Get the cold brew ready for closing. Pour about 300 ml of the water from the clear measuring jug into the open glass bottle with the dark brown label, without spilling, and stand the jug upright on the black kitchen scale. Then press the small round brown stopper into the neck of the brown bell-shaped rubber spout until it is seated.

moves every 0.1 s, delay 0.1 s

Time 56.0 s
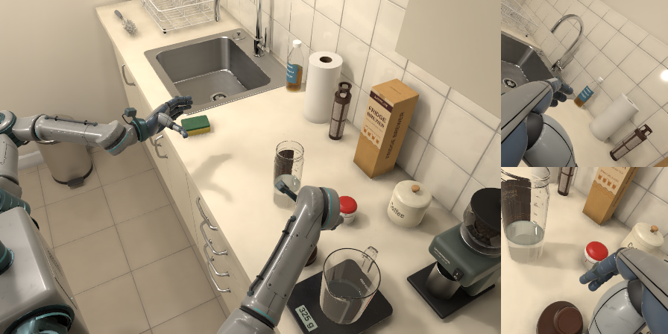C546 R535695394478597514570505571066t515507622i524588623m506588623r491531579l482532570e483673300 L459675474599514501501500400093t515534607i521373602m504372606r488372603l469378580e328680463

R493500497509493485500t501507500i500498500m500496500r500499497l500500499
R494502495509494486500t500501500i500501500m500498500r500500499l500500501
R495504493509494486500t500507500i500497500m500496500r500499497l500500499
R495505493509494485500t500497500i500499500m500502500r500500501l500500502
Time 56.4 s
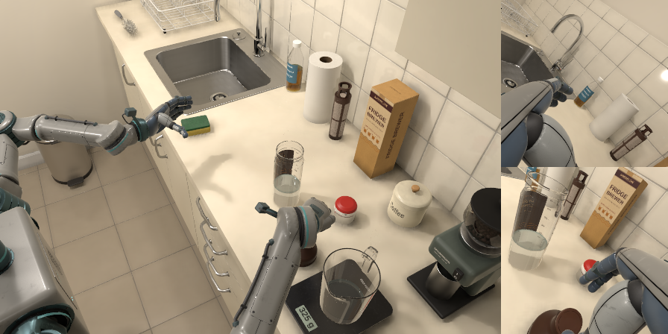C546 R533696393499597526561480577060t515511622i524588623m506585623r491531578l482532569e481678287 L459675473599514501501500400093t515534607i521373602m504372606r488372603l469378580e328680463

R494506493509494485500i500499500
R495505493508494486500t500496500m500502500r500500501
R496505494507495488500t500499500
R497505495506495490500r500500499
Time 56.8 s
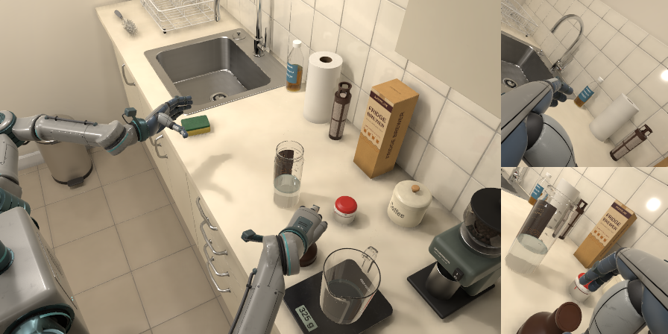C546 R532697390518591538547459578063t515509622i524586623m506587623r491531579l482532571e476682276 L459675473599514501501500400093t515534607i521373602m504372606r488372603l469378580e328680463

R497503497505496493500
R498502498503498496500
hold
hold
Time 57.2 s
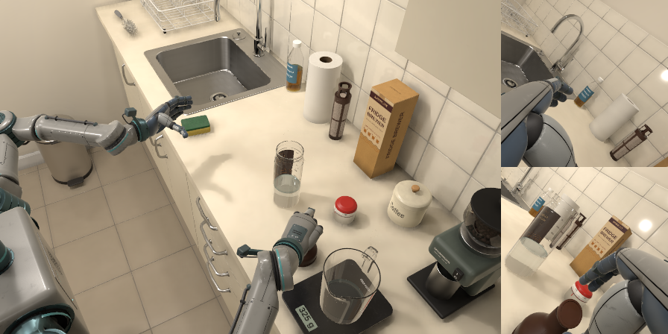C546 R531698389523588543541452577062t515509622i524586623m506586623r491531579l482532571e474683272 L459675473599514501501500400093t515534607i521373602m504372606r488372603l469378580e328680463

hold
R501502500502501499500t500502500i500499500m500499500l500501500
R501505500504501497500t500507500i500497500m500496500r500499497l501500498
R501508501505500496500t500504500i500496500m500495500r500500499l500501500
R501510501506500495500t500503500i500496500m500495500
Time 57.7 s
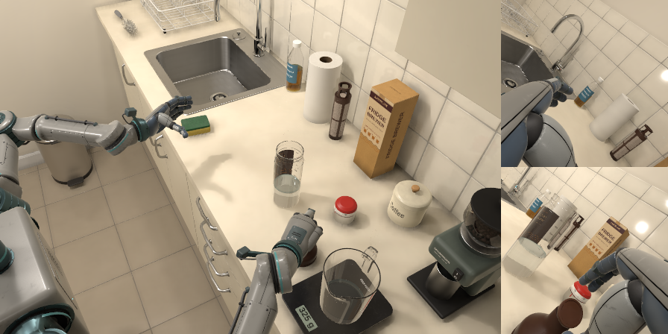C546 R531700390526585546540448575057t515513622i523584623m506584623r491531578l482532569e474684271 L459675473599514501501500400093t515534607i521373602m504372606r488372603l469378580e328680463

R501509502i500496500m500496500
R502508503502500499500t500501500i500496500m500496500
R502507504t500502500i500496500
R502506503t500503500e502505503
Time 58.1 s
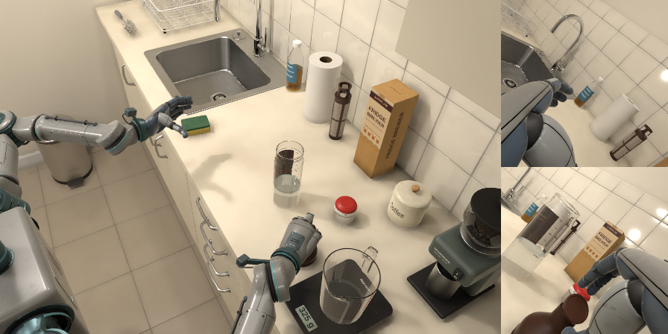C546 R532703391529582550538442572050t515515622i523579623m506579623r491531578l481533570e474686271 L459675473599514501501500400093t515534607i521373602m504372606r488372603l469378580e328680463

R501503502t500501500i500499500m500499500
Rt500507499i500496500m500495500r500499497l501499499
R500499500t500501500i500498500m500499500r500500499l501500501
Rt500507499i500496500m500496500r500499498l501500499
